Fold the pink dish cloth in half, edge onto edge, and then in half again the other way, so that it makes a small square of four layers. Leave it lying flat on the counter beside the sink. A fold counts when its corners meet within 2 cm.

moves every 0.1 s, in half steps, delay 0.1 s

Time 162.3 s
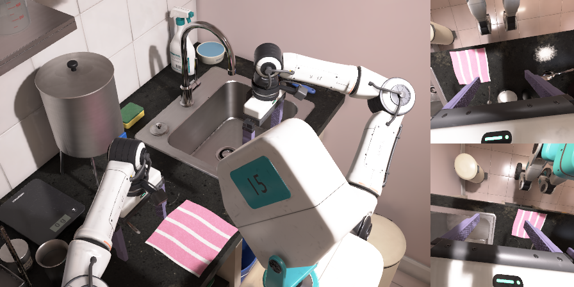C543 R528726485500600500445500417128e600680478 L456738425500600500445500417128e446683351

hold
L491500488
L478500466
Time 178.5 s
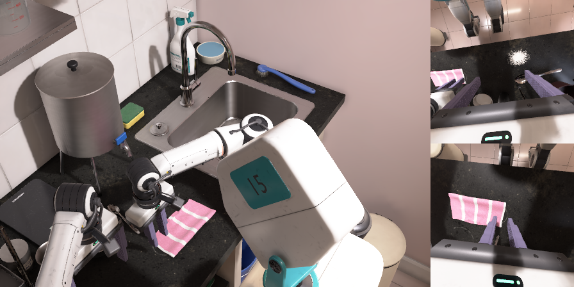C543 R460774448504600506442507419030e523710481 L437738395500600500445500417128e436687322

R506538507
R506548507
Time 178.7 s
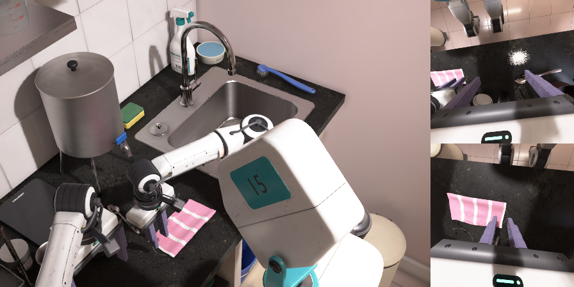C543 R461778449504600506442507419030e524713482 L437738395500600500445500417128e436687322

R504548506
R503538503
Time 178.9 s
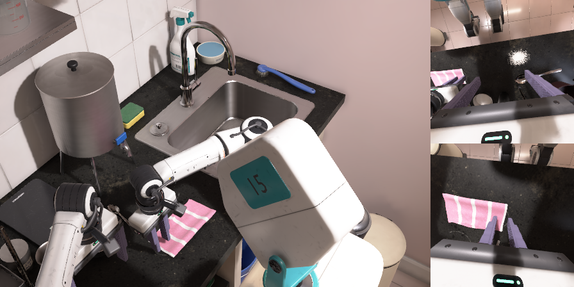C543 R461784450504600506442507419030e524715482 L437738395500600500445500417128e436687322

R502524501500500500493
R501510503
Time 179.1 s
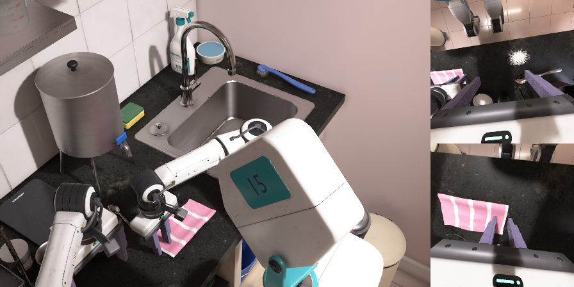C543 R461786450504600506442507419030e524716483 L437738395500600500445500417128e436687322

R504506506500500500486
R505504508
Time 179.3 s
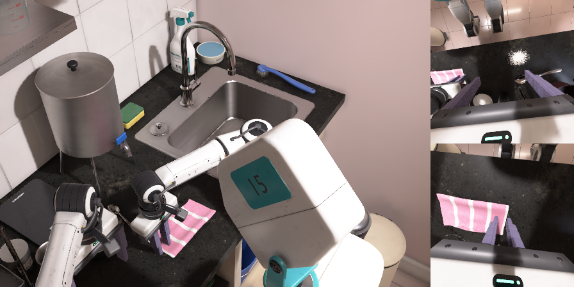C543 R461786450503600505442506419016e525717483 L437738395500600500445500417128e436687322

R507504511500500500492
R507504509
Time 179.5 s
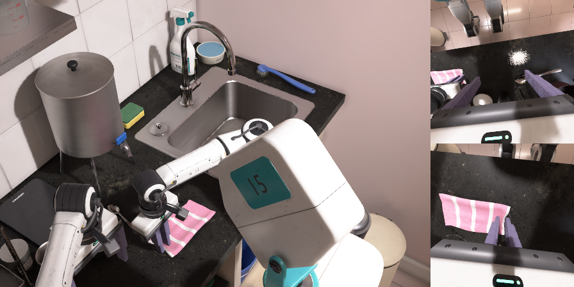C543 R462786451503600505442506419008e526717484 L437738395500600500445500417128e436687322

R507506509500502500495
R507506509
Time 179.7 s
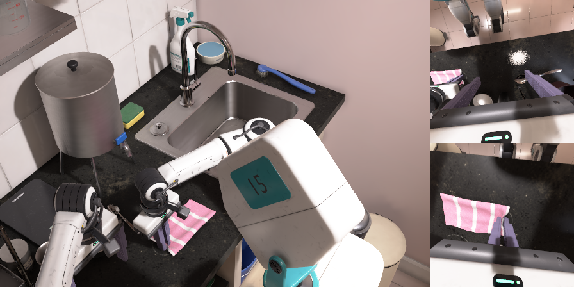C543 R463786452503600505441506419002e526717484 L437738395500600500445500417128e436687322

R506506507
R504506506
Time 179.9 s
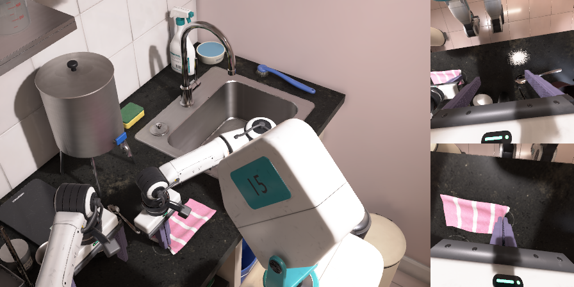C543 R463786452503600505441506420002e527717485 L437738395500600500445500417128e436687322

R503502503
R503484503492500504500
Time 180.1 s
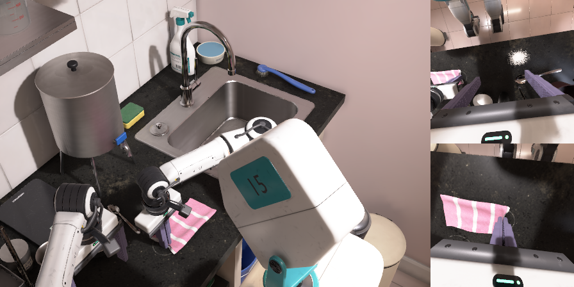C543 R463786453503600505441506420002e527717485 L437738395500600500445500417128e436687322

R505466504486498510500e534484519
R507456509480500514500e550486527
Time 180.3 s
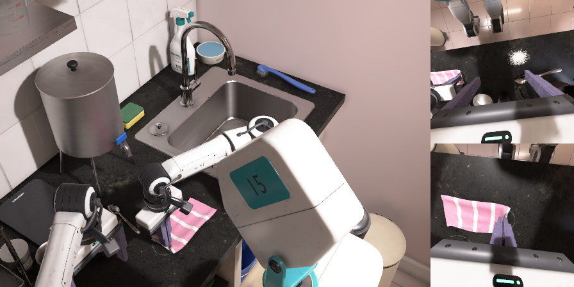C543 R464783453499600500441500419002e531715487 L437738395500600500445500417128e436687322

R512458515477500517500e566506535
R516464521474500518500e574516536
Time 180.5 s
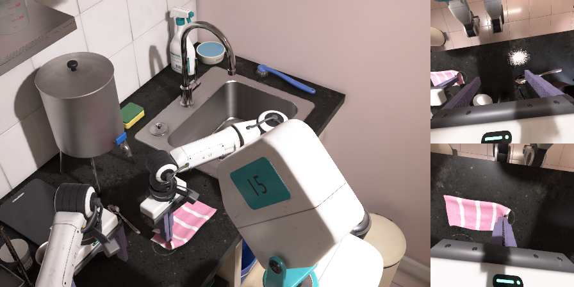C543 R465778455493599492441489420002e538715491 L437738395500600500445500417128e436687322

R519472524475500516500e574514529
R517482523480500514500
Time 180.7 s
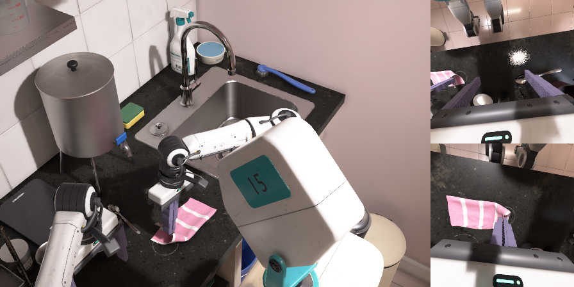C543 R467774458486597482443477421002e547717494 L437738395500600500445500417128e436687322

R514488520485500512500
R509494512
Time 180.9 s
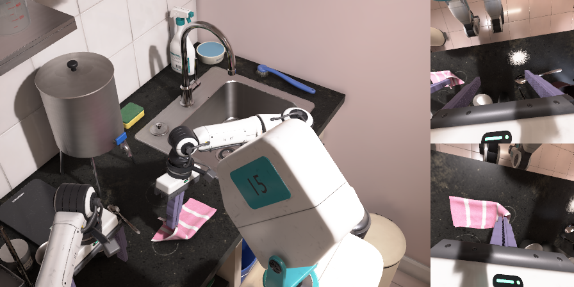C543 R469773460482595476444470423002e553719496 L437738395500600500445500417128e436687322

hold
hold
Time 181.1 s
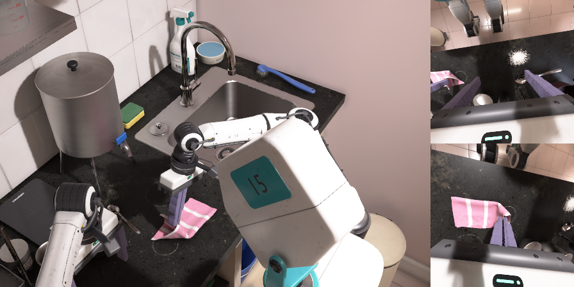C543 R469773460481595475444469423002e553719496 L437738395500600500445500417128e436687322

hold
hold
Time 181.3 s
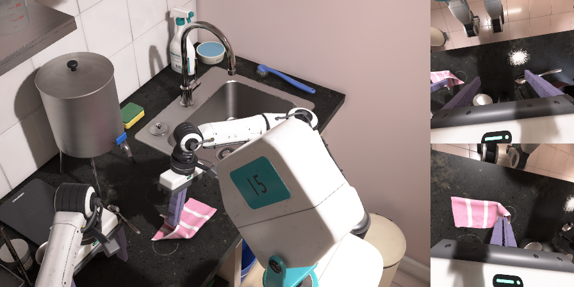C543 R469773460481595476444469423002e553719496 L437738395500600500445500417128e436687322

R496504494506500496500
R490510488512500490500
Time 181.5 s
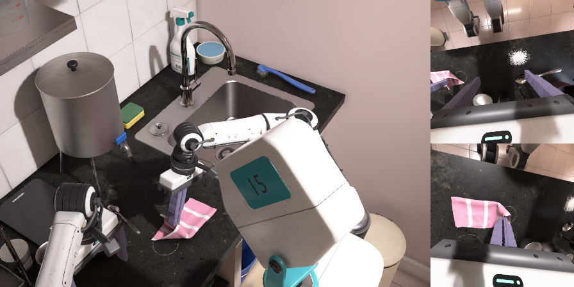C543 R469773460483596477444471423002e552718496 L437738395500600500445500417128e436687322

R485516482518500485500
R484522479521500484500
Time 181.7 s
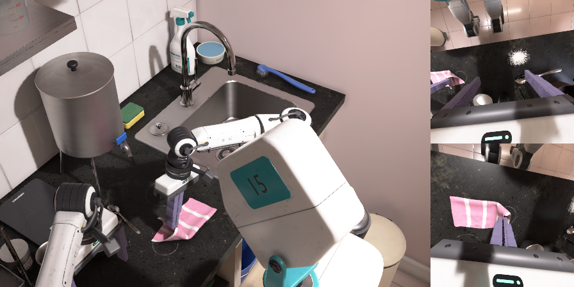C543 R467775458488598484442480421002e545717494 L437738395500600500445500417128e436687322

R483526477523500485500
R483528477522500487500
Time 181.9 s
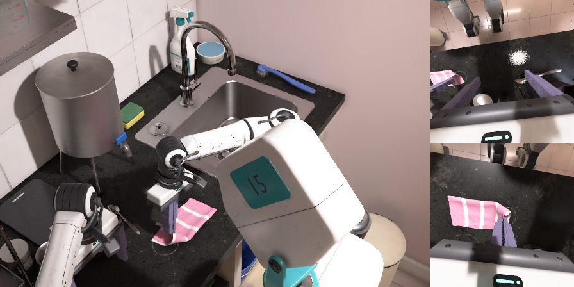C543 R465778455494600492441490420002e538716491 L437738395500600500445500417128e436687322

R487528483519500488500
R491524488515500488500
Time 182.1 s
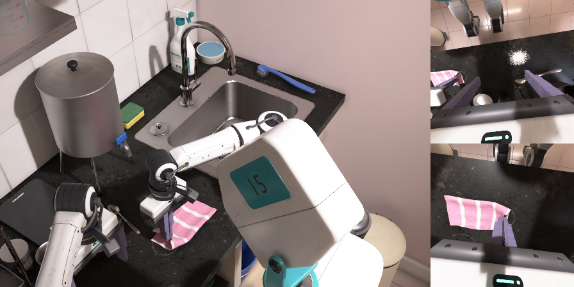C543 R464781453499600500441499419002e531715487 L437738395500600500445500417128e436687322

R496518494512500491500
R497512497508500495516
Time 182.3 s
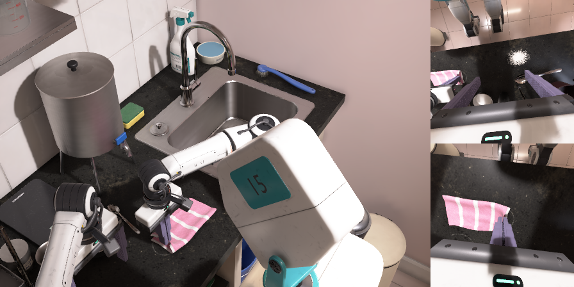C543 R463783452503600504441505419002e527715485 L437738395500600500445500417128e436687322

hold
R500502500
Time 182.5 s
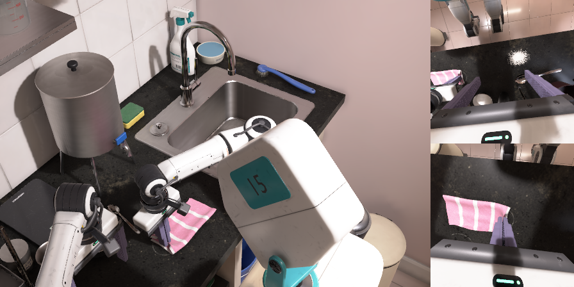C543 R463784452504600506441507420002e526715484 L437738395500600500445500417128e436687322

hold
hold
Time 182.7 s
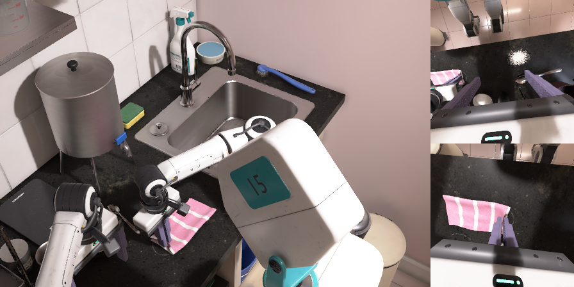C543 R463784452504600506441507420018e526715484 L437738395500600500445500417128e436687322

hold
R498500499
R496502494
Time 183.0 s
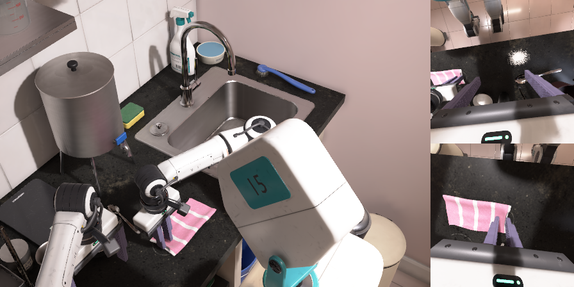C543 R463784452504600506441507419018e526715484 L437738395500600500445500417128e436687322

R493504489
R491504488
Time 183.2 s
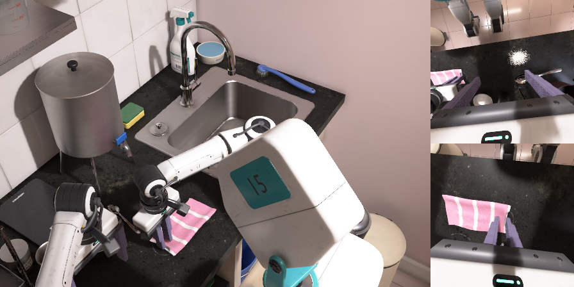C543 R462784451504600506441507419018e525715483 L437738395500600500445500417128e436687322

R490504486
R486502480494500504500
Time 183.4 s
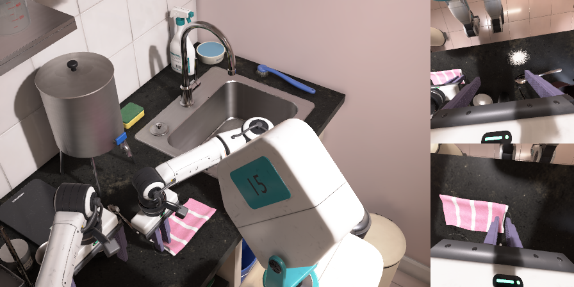C543 R461785450504600506441507420018e524715482 L437738395500600500445500417128e436687322

R482496479488500509506
R496480494
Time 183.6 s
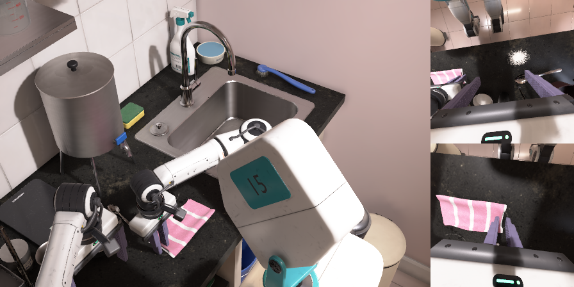C543 R460785448502600503441504419018e524716483 L437738395500600500445500417128e436687322

R507462509500500500515
R513458517505500498500
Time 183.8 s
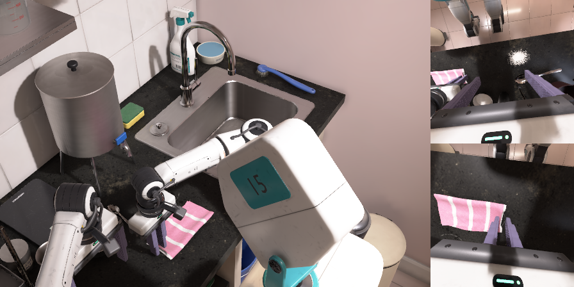C543 R460782448501600501441501419018e525714483 L437738395500600500445500417128e436687322

R516468521506500496516
R512480515
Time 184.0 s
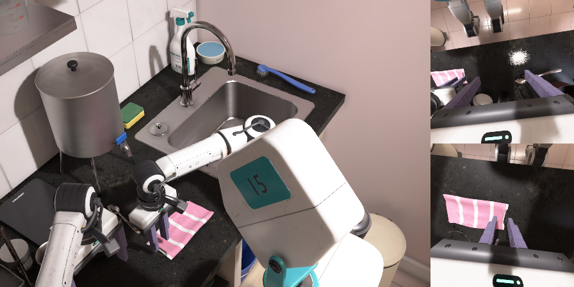C543 R461777450501600503441503419036e526712484 L437738395500600500445500417128e436687322

R505490508
hold
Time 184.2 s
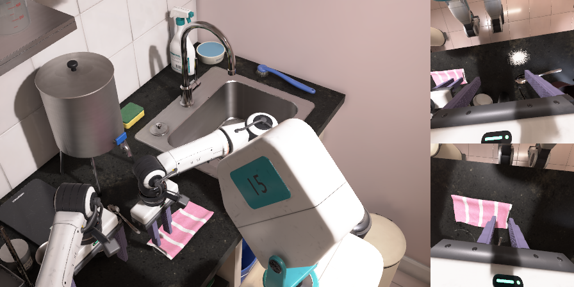C543 R462775451502600504441504419036e527712484 L437738395500600500445500417128e436687322

hold
R500500500
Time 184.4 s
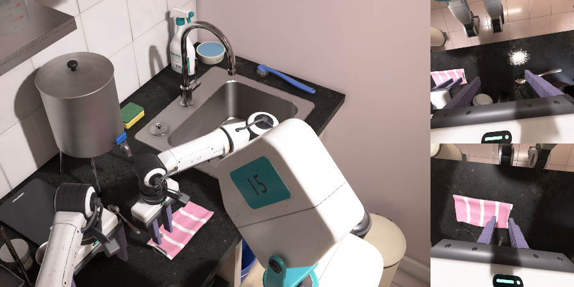C543 R462775451503600504441505419036e527712484 L437738395500600500445500417128e436687322

hold
R500502500
R498516495
R495532490
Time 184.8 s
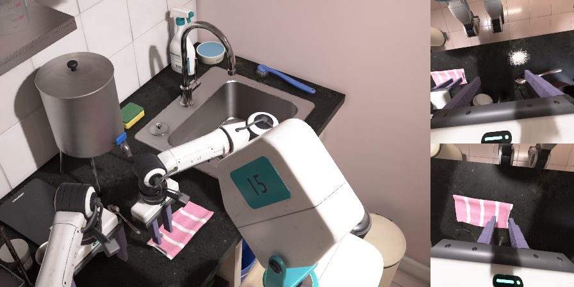C543 R462777451502600504441505419036e527712484 L437738395500600500445500417128e436687322

R493542489
R496544492500498500500
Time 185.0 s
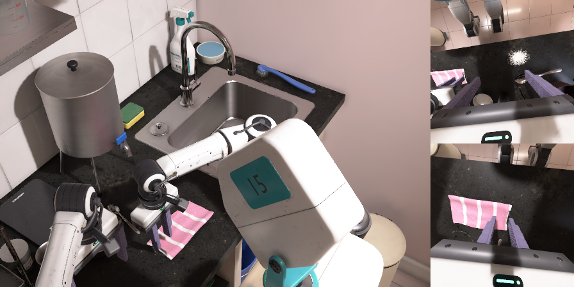C543 R461781450503600504441505419036e525715483 L437738395500600500445500417128e436687322

R499536497
R500524500e498504499
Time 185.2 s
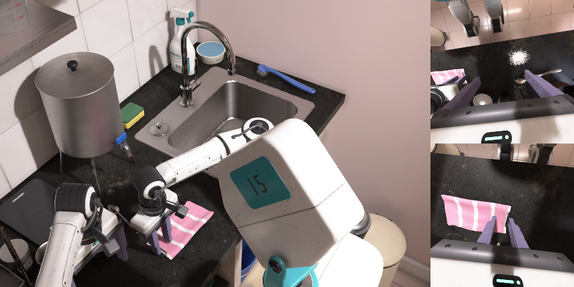C543 R461785449503600504442505419036e525717483 L437738395500600500445500417128e436687322

R500510500
R500506500
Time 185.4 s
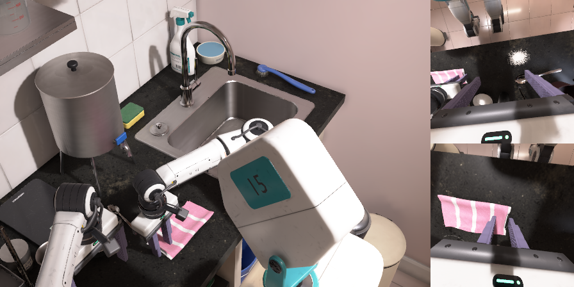C543 R461786449502600504442505419035e525716483 L437738395500600500445500417128e436687322

hold
hold
R501506503503500499493
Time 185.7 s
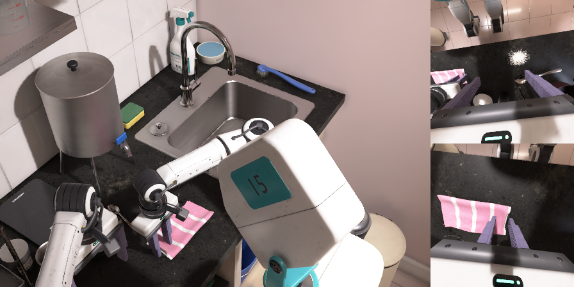C543 R461786449502600504442504419035e525716483 L437738395500600500445500417128e436687322

R504504506503500499486
R505506508
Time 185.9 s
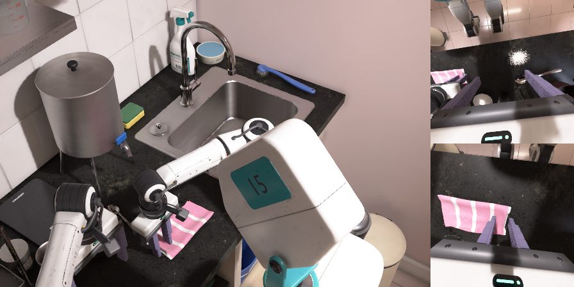C543 R461786449502600504442505419036e525716483 L437738395500600500445500417128e436687322

R507506511501500498478
R508504514
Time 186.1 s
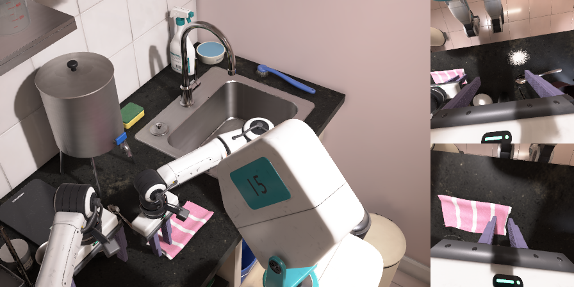C543 R462786450503600504442505419014e526716484 L437738395500600500445500417128e436687322

R505504508503500499493
R505504508503500497500
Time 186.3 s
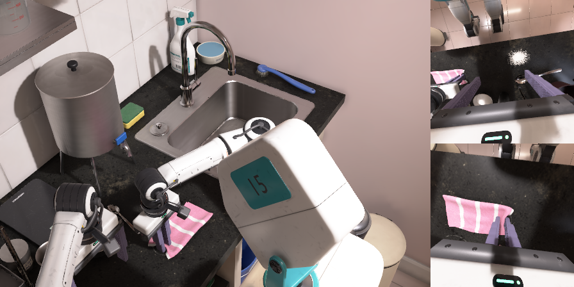C543 R462786451503600505442506419007e526716484 L437738395500600500445500417128e436687322

R507506509503500497500
R507506509503502497500
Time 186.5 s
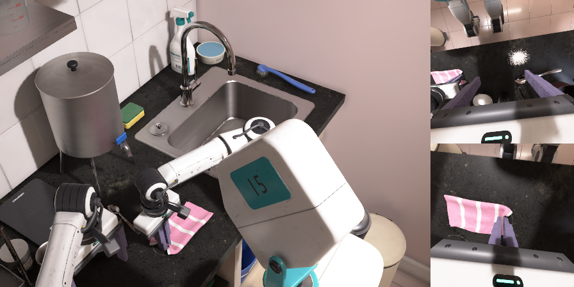C543 R463786452504600506442507419007e526716484 L437738395500600500445500417128e436687322

R507504509503502497500
hold
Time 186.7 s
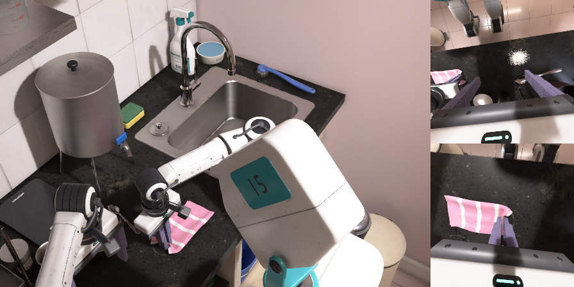C543 R463786452505600507441509419006e526716484 L437738395500600500445500417128e436687322

R503502503500500500500
R503484503491500507500
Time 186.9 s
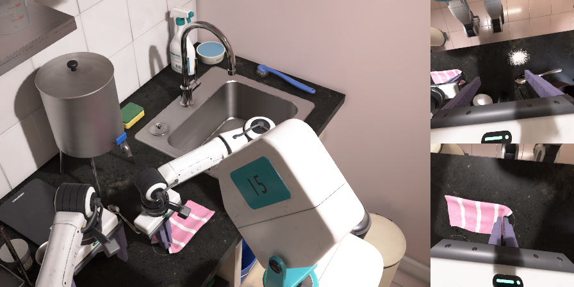C543 R464786453505600507441509419006e526716484 L437738395500600500445500417128e436687322

R502464505480500514500
R505456508477500517495
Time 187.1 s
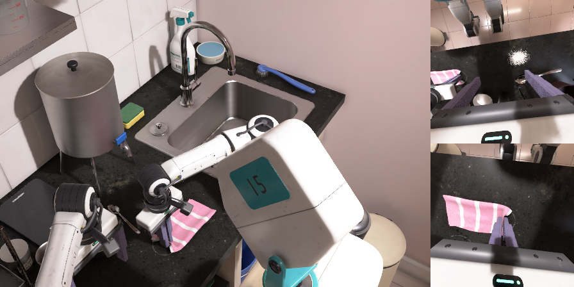C543 R464782453499600500441499419005e532715487 L437738395500600500445500417128e436687322

R510460512477500517500
R515466518474500518500
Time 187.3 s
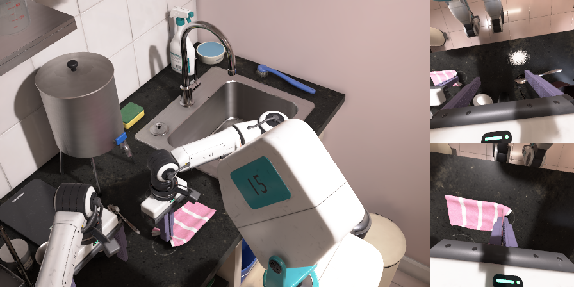C543 R465778455492599491442488420005e539716491 L437738395500600500445500417128e436687322

R517472523475500516500
R517480523480500514500
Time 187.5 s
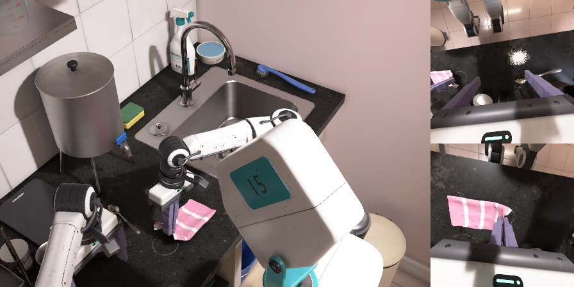C543 R467774457486597481443476421003e547718495 L437738395500600500445500417128e436687322

R513490517486500510500
R507496509492500505500
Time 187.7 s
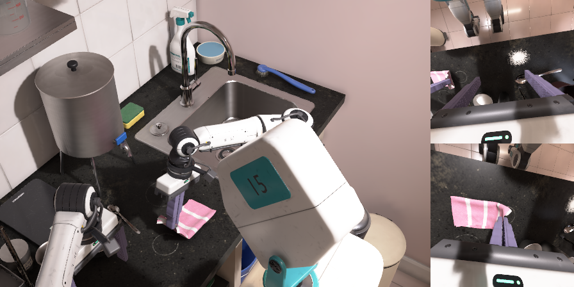C543 R469773459482595476444470423003e552719496 L437738395500600500445500417128e436687322

hold
R500500500
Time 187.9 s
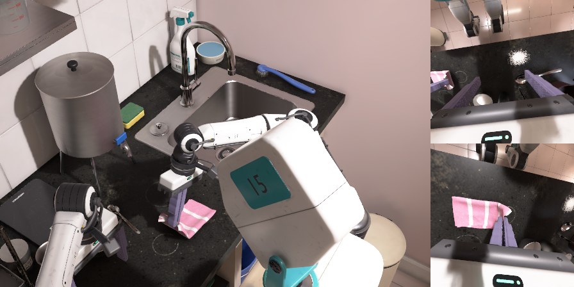C543 R469773460481595475444468423003e554720496 L437738395500600500445500417128e436687322

hold
R503500503
R512498515492500505500
